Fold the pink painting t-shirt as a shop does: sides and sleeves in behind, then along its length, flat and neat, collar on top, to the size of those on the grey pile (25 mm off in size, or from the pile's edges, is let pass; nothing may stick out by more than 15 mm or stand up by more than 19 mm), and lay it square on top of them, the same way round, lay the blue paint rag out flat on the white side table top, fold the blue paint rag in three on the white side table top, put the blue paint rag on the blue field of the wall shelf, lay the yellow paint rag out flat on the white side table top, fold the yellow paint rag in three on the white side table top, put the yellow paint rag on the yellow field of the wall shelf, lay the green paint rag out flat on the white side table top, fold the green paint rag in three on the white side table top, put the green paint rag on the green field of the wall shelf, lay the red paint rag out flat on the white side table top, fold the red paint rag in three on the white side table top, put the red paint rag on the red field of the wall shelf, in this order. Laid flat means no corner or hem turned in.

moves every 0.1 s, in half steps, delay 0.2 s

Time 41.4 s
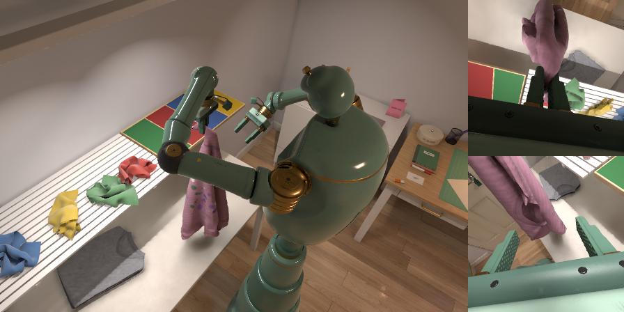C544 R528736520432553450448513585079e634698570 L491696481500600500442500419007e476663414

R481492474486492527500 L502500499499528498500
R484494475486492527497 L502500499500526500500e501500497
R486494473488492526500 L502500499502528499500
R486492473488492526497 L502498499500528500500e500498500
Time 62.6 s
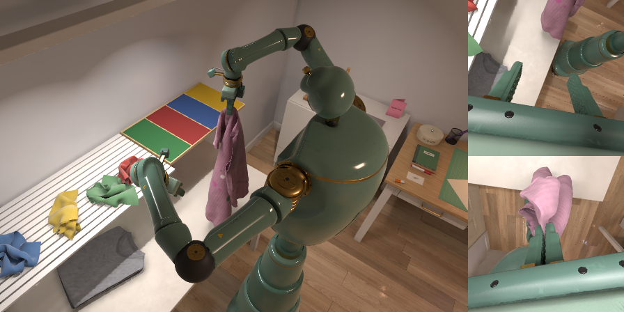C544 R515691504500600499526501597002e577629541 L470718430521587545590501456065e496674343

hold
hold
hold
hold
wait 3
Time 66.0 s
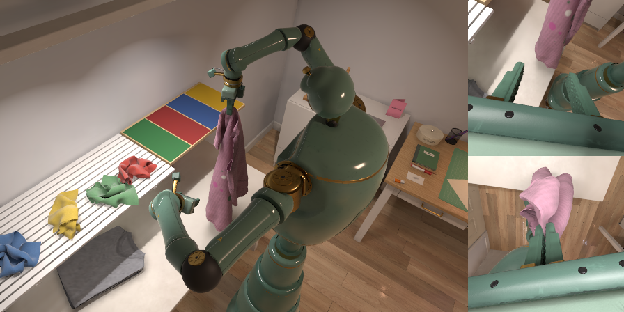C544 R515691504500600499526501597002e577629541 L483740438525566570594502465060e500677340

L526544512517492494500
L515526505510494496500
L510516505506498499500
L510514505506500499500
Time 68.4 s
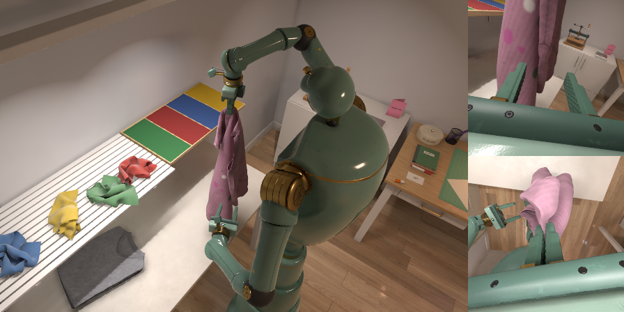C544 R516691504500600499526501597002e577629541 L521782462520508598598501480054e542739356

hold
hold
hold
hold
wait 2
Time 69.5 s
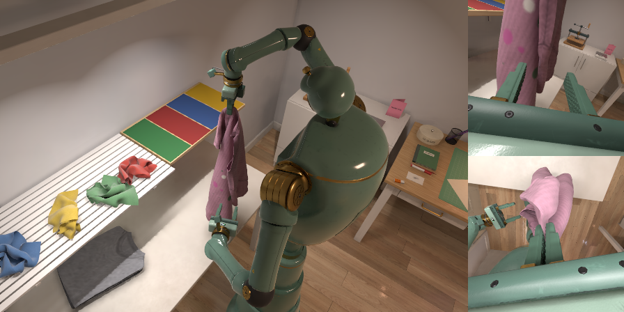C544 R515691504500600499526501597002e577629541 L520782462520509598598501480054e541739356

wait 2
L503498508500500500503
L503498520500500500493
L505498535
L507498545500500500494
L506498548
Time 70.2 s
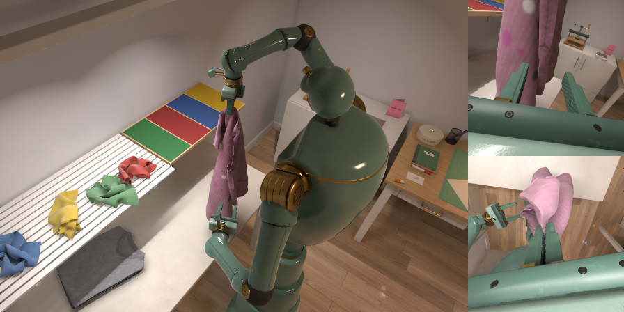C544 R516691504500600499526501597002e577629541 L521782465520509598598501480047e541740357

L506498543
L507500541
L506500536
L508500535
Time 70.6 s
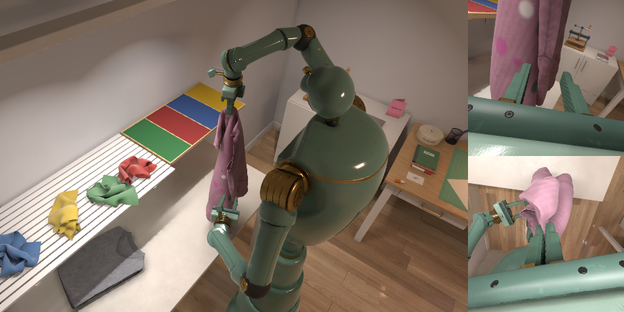C544 R515691504500600499526501597002e577629541 L522782475520508598598501480043e540744364

L508500535500500500503
L509500534
L508500532498500501495
L507500526
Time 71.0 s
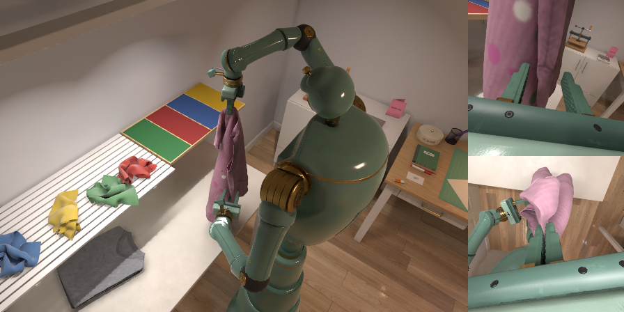C544 R515691504500600499526501597002e577629541 L524782483520508598598500480046e540746370

L503500517500500500500
L503500508
hold
hold
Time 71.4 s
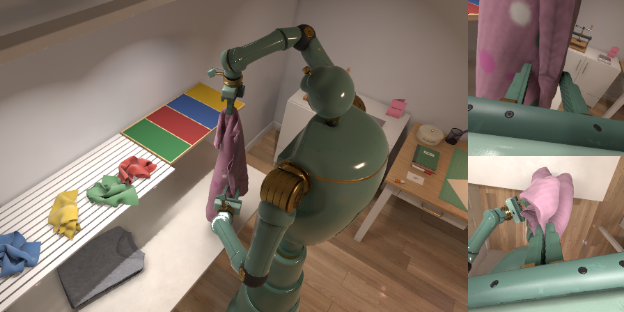C544 R515691504500600499526501597002e577629541 L525782489520509598598501480041e540748374

hold
hold
hold
hold
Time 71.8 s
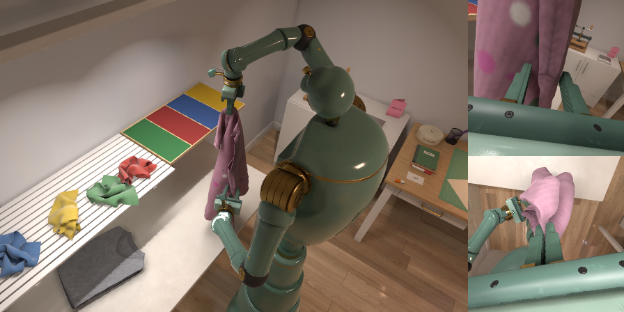C544 R516691504500600499526501597002e577629541 L525782489520509598598501480041e540748374

hold
hold
hold
hold
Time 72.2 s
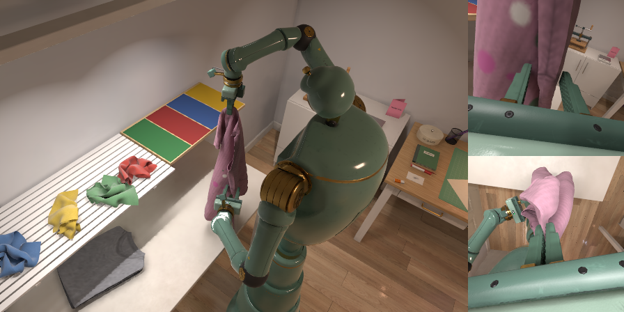C544 R516691504500600499526501597002e577629541 L525782489520509598598501480041e540748374

hold
hold
hold
hold
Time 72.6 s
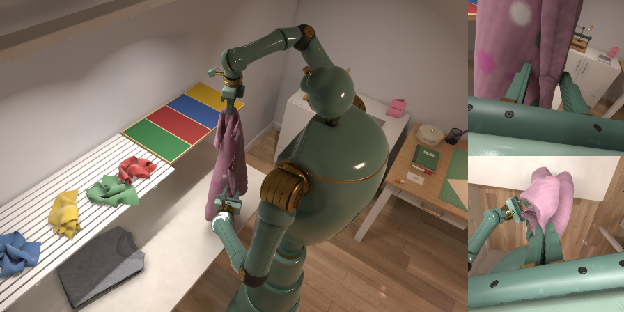C544 R515691504500600499526501597002e577629541 L525782489520509598598501480041e540748374

hold
hold
hold
hold
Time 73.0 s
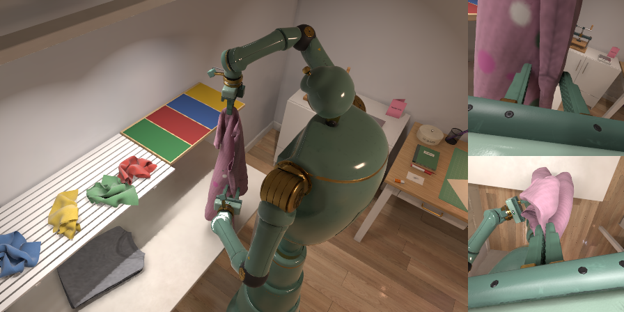C544 R515691504500600499526501597002e577629541 L525782489520509598598501480041e540748374

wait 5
L503500501500500500486
L506500501500500500473
hold
L503498501
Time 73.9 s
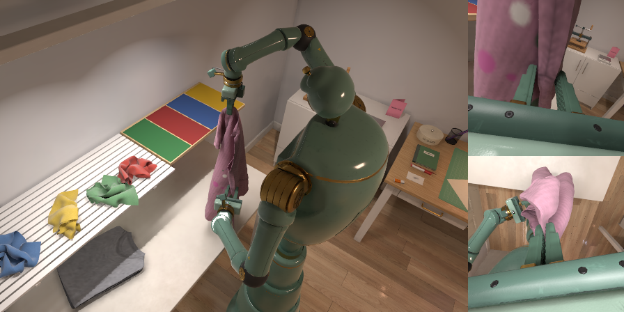C544 R515691504500600499526501597002e577629541 L525782489520509598598501480015e540748374

L503498501500500500493
L501500502500500500493
L500500500500500500495
hold
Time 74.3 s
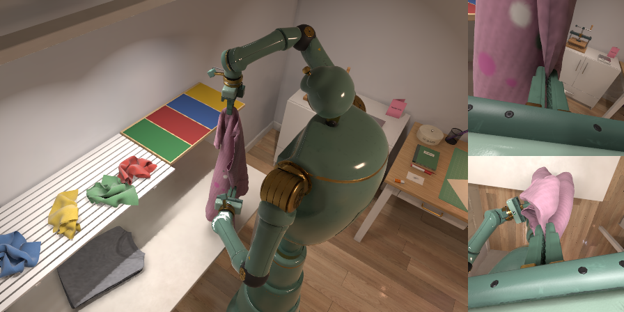C544 R515691504500600499526501597002e577629541 L526782489520509598598501480005e540748374

hold
hold
hold
hold
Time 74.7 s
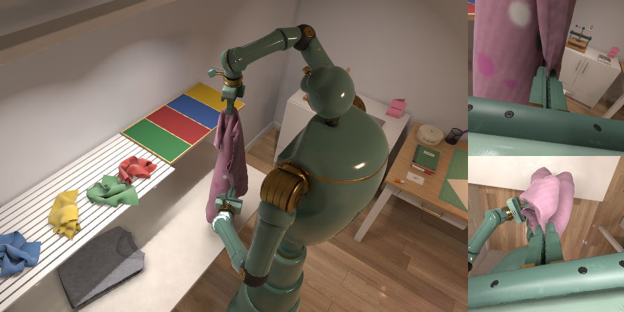C544 R515691504500600499526501597002e577629541 L526782489520509598598501480002e540748374

hold
hold
hold
hold
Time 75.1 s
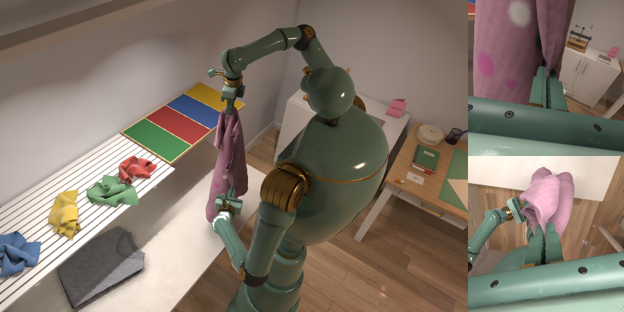C544 R515691504500600499526501597002e577629541 L526782489520509598598501480002e540748374

hold
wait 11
Le518504506
R501498502500502500500 Le528506506
R505500511500506500500 L502494499496500500500
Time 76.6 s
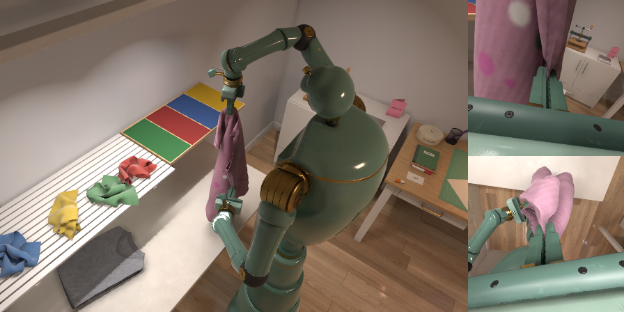C544 R515691504500600499526501597002e577629541 L525782489520509598598501480002e541748375

R508500521500512500500 L501484497489500502500
R512500535500518500500 L496474498483500503500
R516500549502522499500 L495466496482500504500
R518502552502524499500 L497464495479500504500e412462468
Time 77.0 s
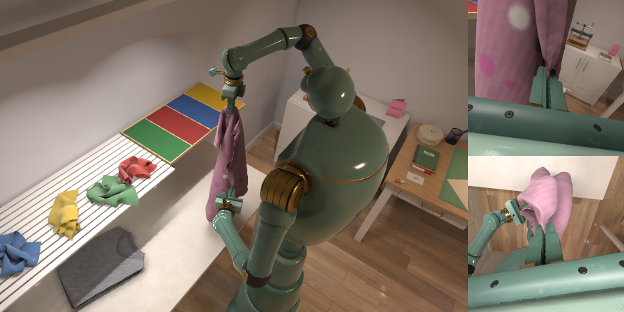C544 R517691507500600499532501595002e580629544 L526780489520514597598500480002e538747371

R517502550500524500500 L499464494479500504500e401454477
R517502550500526500500 L500462493482500504500e435466486
R519504554502526499500 L499458494480500503500
R521502553502526499500 L497460495477498505500
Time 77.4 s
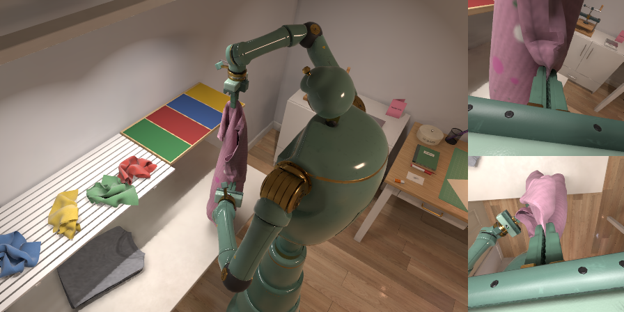C544 R520692517500600500546501589002e585628547 L525773488519528594598501480002e523740367

R518500552500526500500 L496464493477498505500
R517500553500526500500 L495462492476498503500
R515500554500526500500e525514525 L495464492476498503500
R515500554502526499500 L494464494477498505500
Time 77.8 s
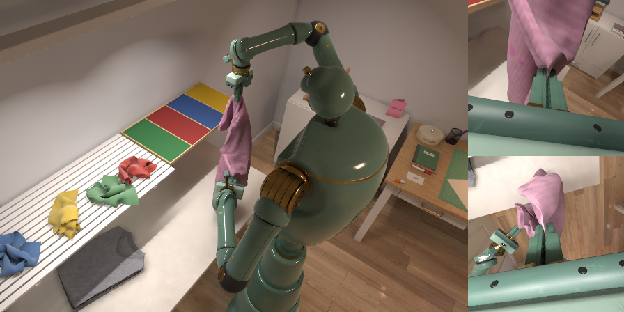C544 R524693530500600500565500576002e593629553 L524764486517545588598501481002e522740367

R517502553502526499500 L497464495479498504500
R518502552500526500500e526514519 L497462492478498502500
R520502551500526500500e525522525 L497460492476500503500
R517504550502524499500 L496460498476500503500
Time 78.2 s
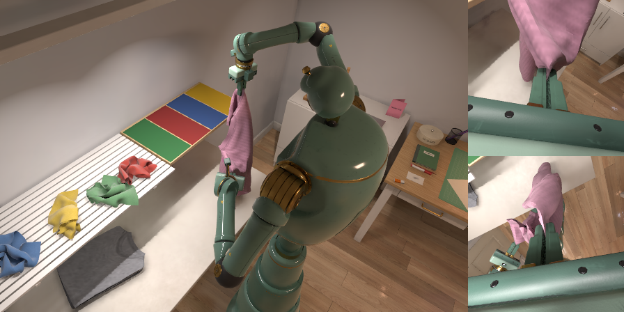C544 R527693541500600500577500564002e597631556 L523757485514558580598501482002e519740370

R512506549503524501500 L497458502476500503500
R507510545503524501500e514516515 L498458504474500504500
R505510542506522501500e511524517 L499456506474500504500
R504510540506522501500 L500454507473500503500
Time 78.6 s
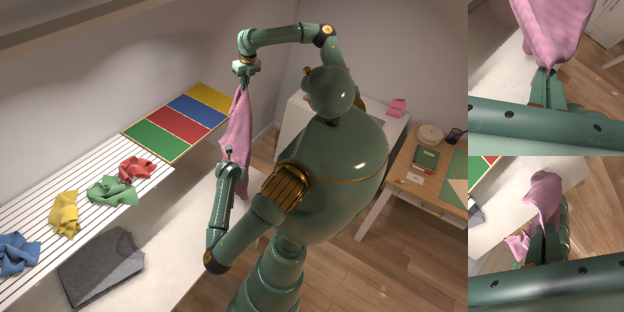C544 R530695553500600501589500546002e602635561 L522746484511573567599500483002e506736384

R504510540506520501500 L501454509473500503500
R504510540506520501500 L501452509472500504500
R504512540506522501500 L501452509473500503500
R504514540506522501500e504516510 L501450509473500503500e450414576
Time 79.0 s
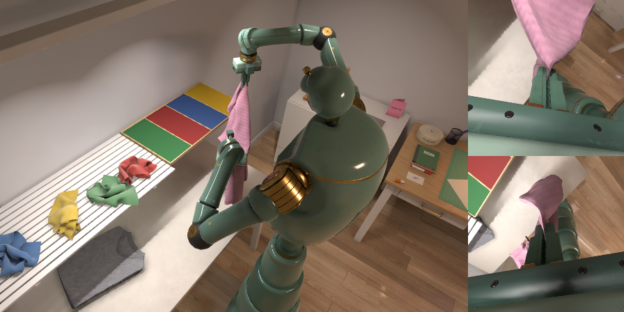C544 R531697561500600504594499533002e603638563 L521738485508584554599501484002e495729398

R507514541506522501500 L500450507473500503500
R507514541506522501500e505520511 L500448507473498503500
R505514539504520502500 L500448507474498504500
R505514539506520501500 L500448507474500504500
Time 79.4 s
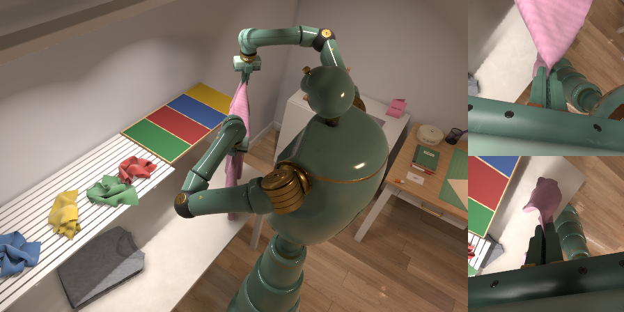C544 R532700570500600508599499517002e604641565 L521727487506593536599500484002e484710414

R507512541506522501500 L499448506473500503500
R505512542506522501500 L499448506473498503500e501408547
R505512542506522501500 L500448507474498504500
R505510535504518500500e498516508 L500456507479500504500
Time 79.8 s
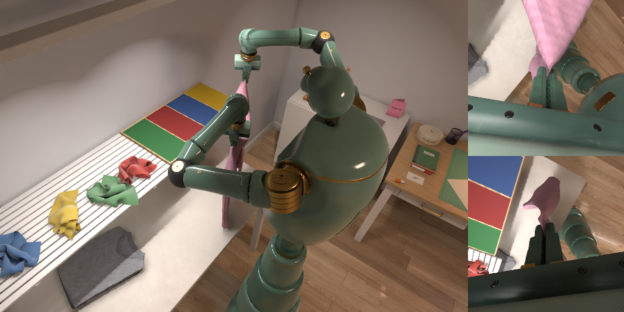C544 R533704579501599511600499501002e604644566 L521716489503599517599500485002e479688426

R504504521503512501500 L500466504487500501500
R504504510 L500482500494498501500
hold
L501498497500500500500
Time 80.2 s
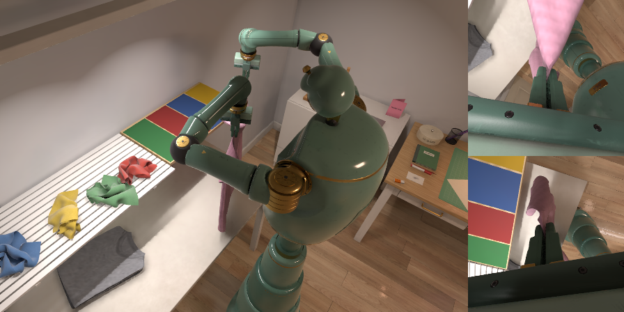C544 R533706587502599514599500487002e604647568 L520706491500600501599500486002e481671433

hold
R500498500
hold
hold
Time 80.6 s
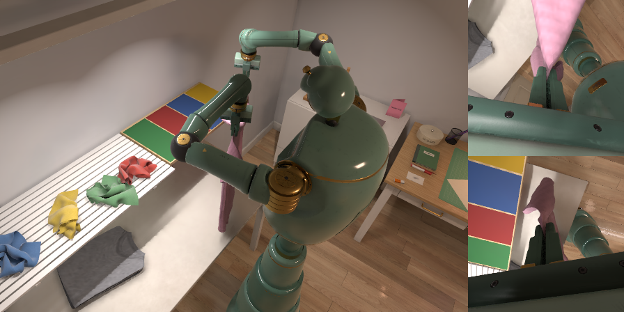C544 R534706587502599514599500487002e604647568 L520706491500600500599500486002e481671433

hold
hold
hold
hold
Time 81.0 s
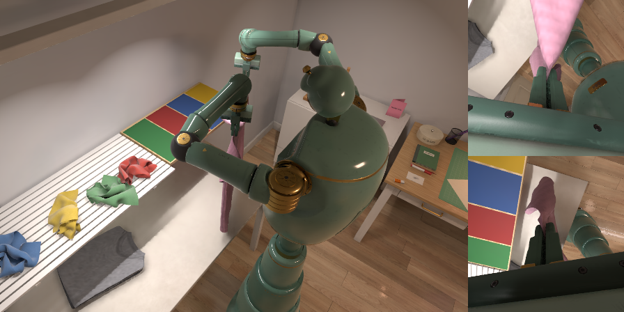C544 R533706587502599514599500487002e604647568 L520706491500600500599500486002e481671433

hold
hold
hold
hold
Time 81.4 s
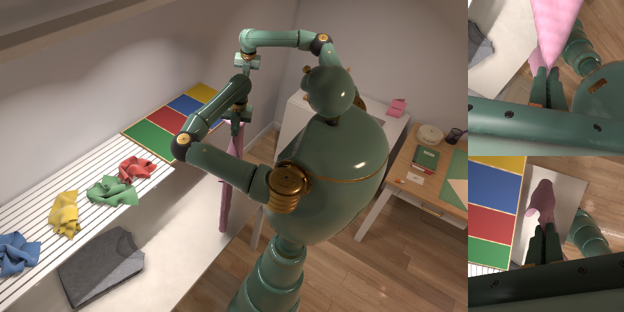C544 R533706587502599514599500487002e604647568 L520706491500600500599500486002e481671433

hold
hold
hold
hold
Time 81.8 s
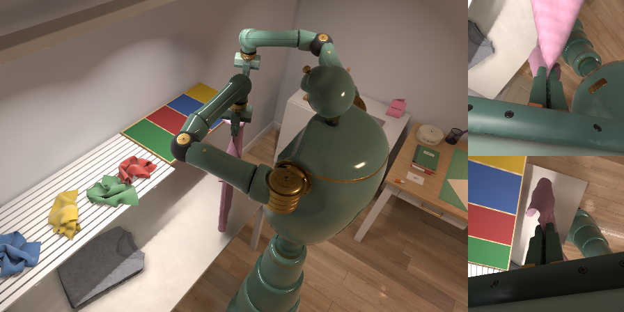C544 R533706587502599514599500487002e604647568 L520706491500600500599500486002e481671433

hold
hold
hold
hold
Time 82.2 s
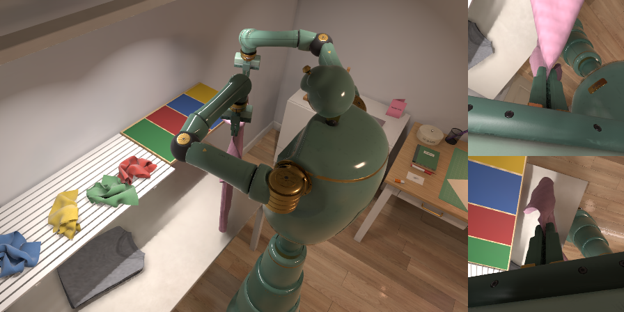C544 R533706587502599514599500487002e604647568 L520706491500600500599500486002e481671433

hold
hold
hold
hold
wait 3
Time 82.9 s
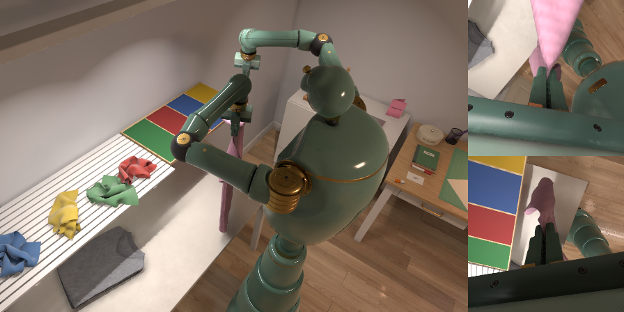C544 R533706587502599514599500487002e604647568 L520706491500600500599500486002e481671433

hold
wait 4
R501498502 L501500494
R500498504 L501500490
R501498506 L501498490
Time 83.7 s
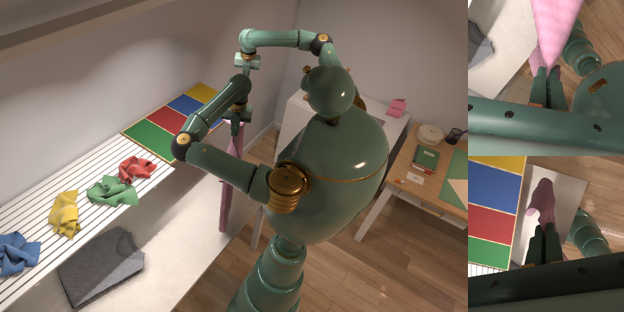C544 R533706588502599514599500487002e604647568 L520706491500600500599500486002e481671433

R501498506 L499498491
R503498508 L499498491
R503498508 L501498490
R503498508 L500498488
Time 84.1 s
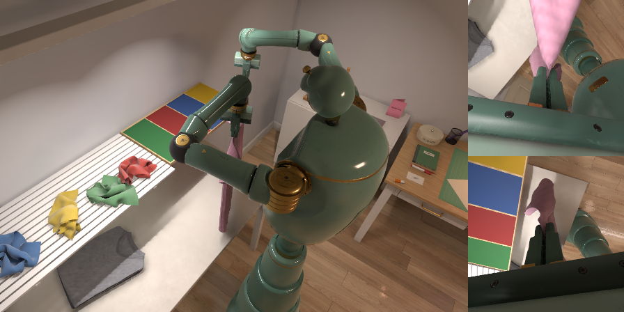C544 R534706589502599514599500487002e603647568 L520706489500600501599500486002e481671432

R501498506 L500500488
R501498506 L499500491497500499500
R503498508 L499500491
R503498508 L499498491500500500500
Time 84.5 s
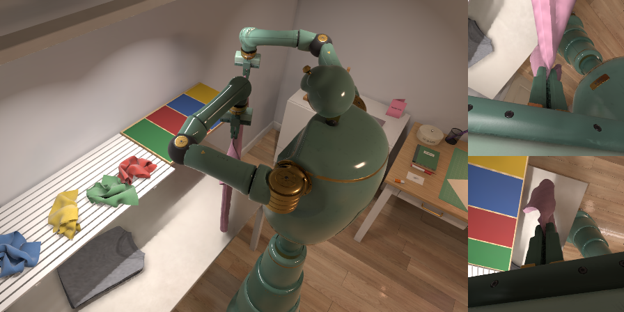C544 R534706591502599514599500487002e603648568 L520706487500600500599500486002e480670430

R503498508 L500498488
R501498506 L500498488e499506494
R501498506e500506500 L501498490
R503498508 L501498490
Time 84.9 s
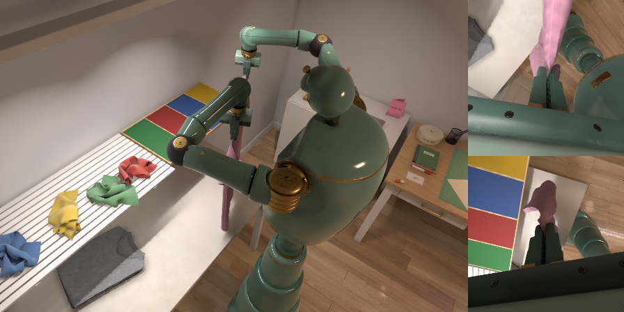C544 R534706593502599514599500487002e603648568 L520706485500600500599500486002e479670428

R501496509 L501498490
R503502505
R502498499 L502498499
L500498500
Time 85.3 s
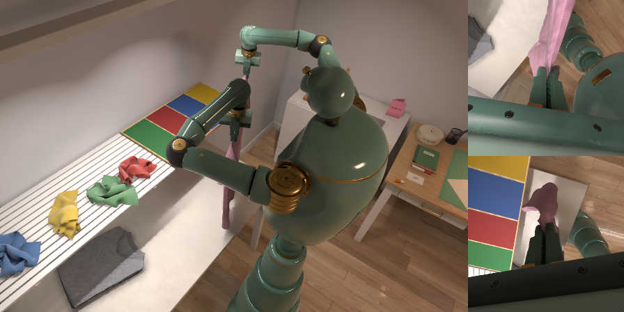C544 R534706594502599514599500487002e603649568 L520706483500600500599500486002e479671427

hold
hold
hold
hold
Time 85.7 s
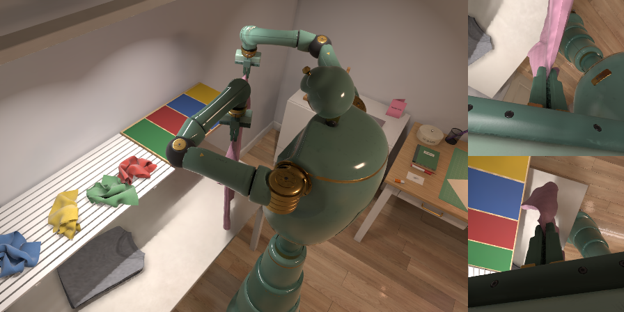C544 R534706594502599514599500487002e603649568 L520706484500600500599500486002e479671427

hold
hold
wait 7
R506500494 L491498496498504501500
R511500484 L479498492498510501500
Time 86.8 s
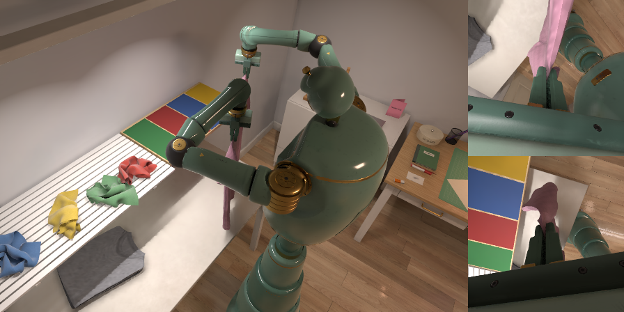C544 R534706594502599514599500487002e603649568 L520706484500600500599500486002e479671427

R518500472498500501500 L465498486500514500500
R524500464 L455496481500518500500e488494462
R527500460497500499500 L449498482498522501500
R528500459497500499500 L447498486498522501500
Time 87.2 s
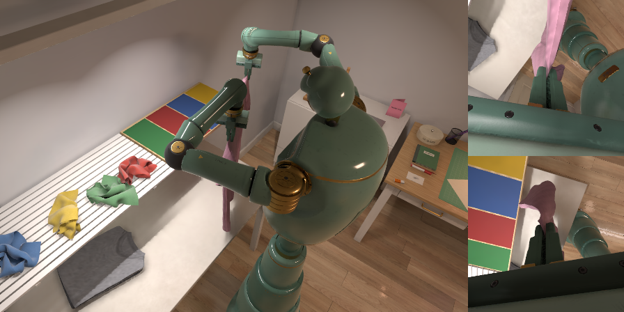C544 R537706590501599513599501487002e608648569 L514706482500600500598500478002e477671422

R526500458497500499500 L448498488498522501500e491500466
R525500456496500500500 L449500490500522500500
R524500455496500500500 L449498490501522502500e494500471
R523500450496498500500 L449498490499522503500
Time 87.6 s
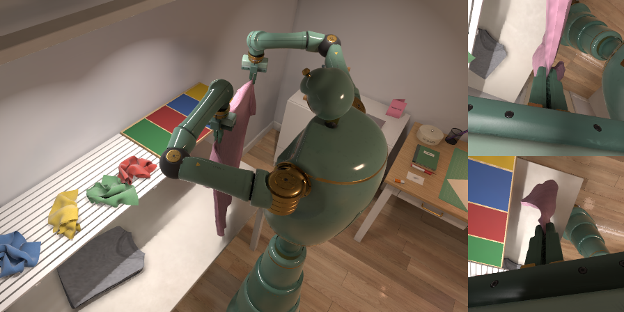C544 R542707582501599512599501488002e613648569 L504705479500600499593499464002e475672417

R524500447 L450498491498520501500e496500482
R525500449497500499500 L452500495500520500500e497498480
R522500449494500499500 L455502495501522502500
R522500449 L456502494500522500500
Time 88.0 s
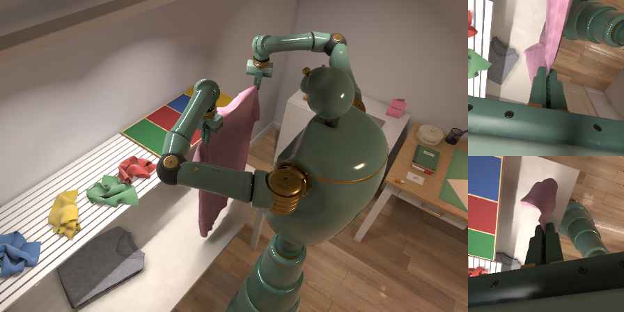C544 R547706570500600510599501489002e620645569 L491705477500600499585499447002e474672410

R518496446497500499500 L456496497500522500500e499498491
R516498443496500500500 L456498497499522503500
R516498438 L456498497499520503500e500496496
R516500438497498499500 L458498498500520500500
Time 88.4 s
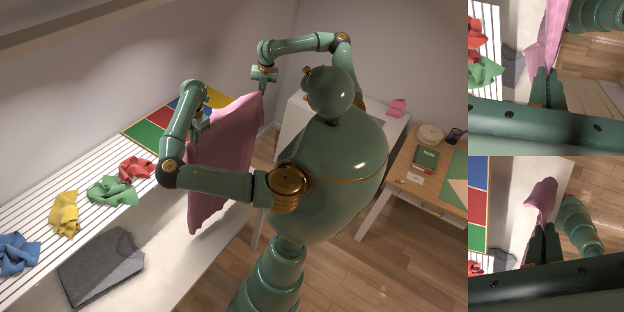C544 R551707559500600507599500489002e622644569 L481705477501600499575499434002e474673409

R515500437496498500500 L459498502501522502500e501496497
R515498437 L460498504501522502500
R512498436496500500500 L462498503501522502500
R510498437494500499500 L464498503500522500500
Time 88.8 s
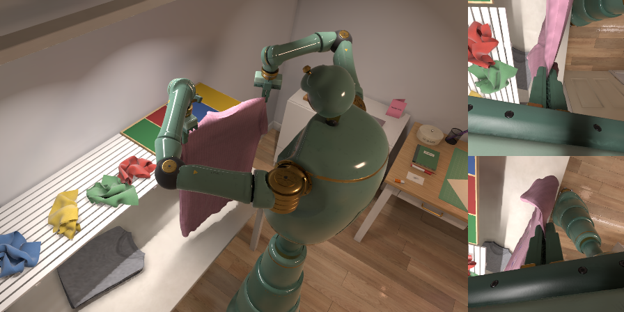C544 R554707546500600505599501490002e622642568 L471706477500600499563499423002e474673409

R509500435 L465500505498520501500
R509500435497498499500 L466500507499520503500e501496509
R508500448496498500500 L474498504501518502500
R506500464 L482496502501512502500
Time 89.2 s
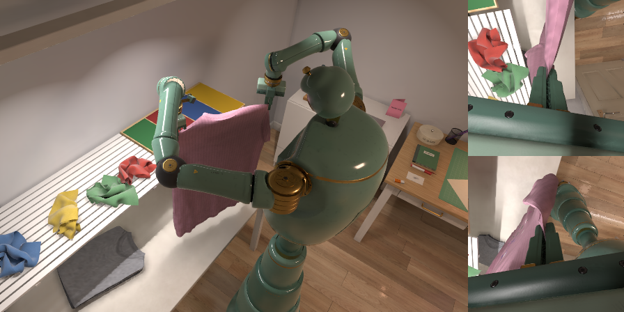C544 R556707533500600503599500490002e618637566 L464705478501600499550499413002e474673411

R504500481
L498498501
hold
R502500499
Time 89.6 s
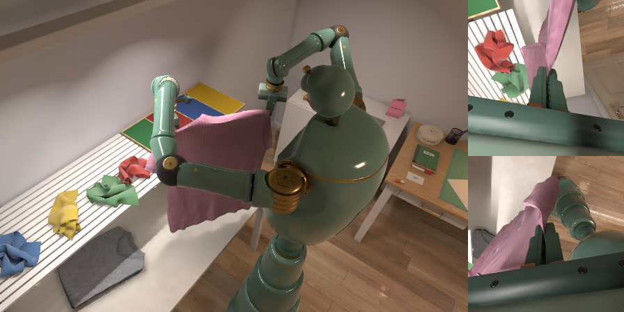C544 R556707526500600501600500490002e616636565 L460705479500600499544500410002e474673412

hold
L501498497500502500500
hold
hold
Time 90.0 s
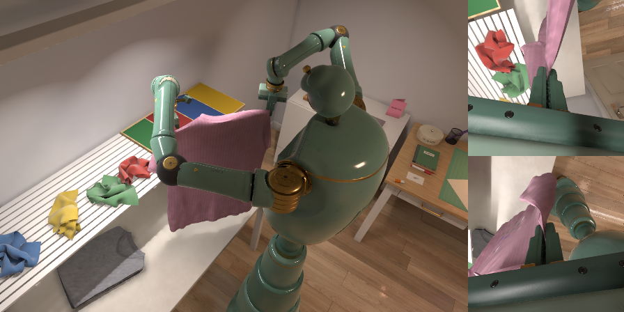C544 R556707526500600501600500490002e616636565 L460705479500600499544500410002e474673412

hold
hold
hold
hold
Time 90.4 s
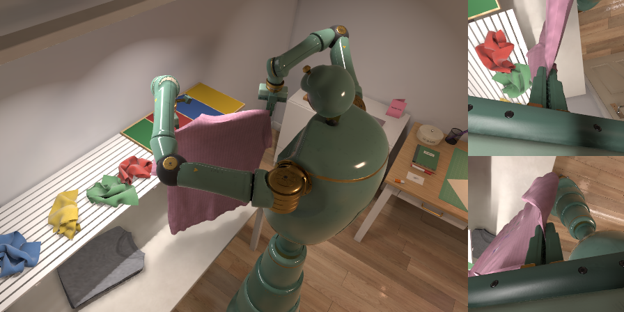C544 R556707526500600501600500490003e616636565 L460705479500600499543500410002e474673412

hold
hold
hold
hold
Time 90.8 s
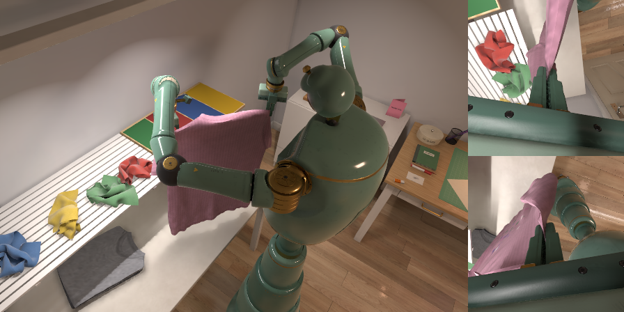C544 R556707526500600501600500490003e616636565 L460705479500600499543500410002e474673412

hold
hold
hold
hold
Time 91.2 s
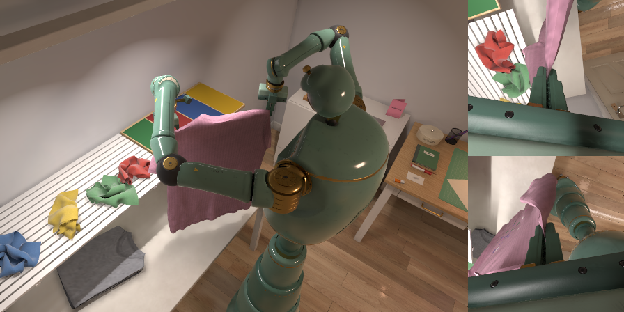C544 R556707526500600501600500490003e616636565 L460705479500600499543500410002e474673412

hold
hold
hold
hold
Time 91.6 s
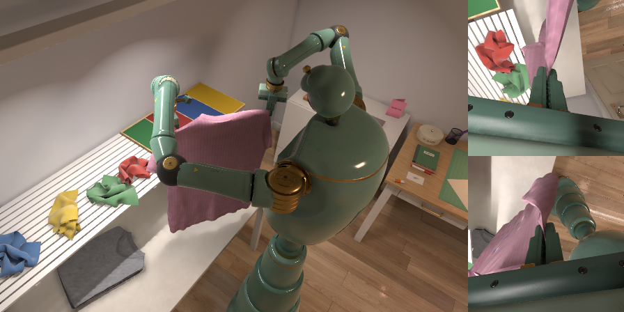C544 R556707526500600501600500490003e616636565 L460705479500600499543500410002e474673412

B502496495
B505489485
B507481474
B510473464
